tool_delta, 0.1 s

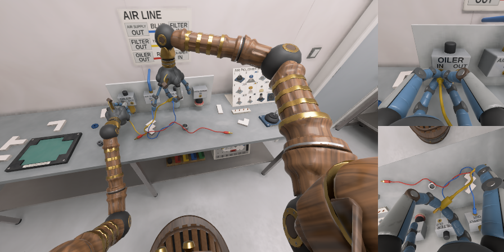R -88 398 576, 0 100 0, -65 0 76, 10, tips 0 -13 162, 116 0 177, 0 16 162, -116 0 177. L -446 524 682, -18 17 97, 67 -70 25, 10, tips 0 10 176, 13 1 177, -1 -20 178, -15 1 178. Base. Camera 670, 0 72 69, 100 0 0

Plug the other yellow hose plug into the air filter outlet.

R499502501500500500490t500516487i500500500m500474478r500500500 L501501507500500500490t500477484i464500472m500538473r537499472 B500500500
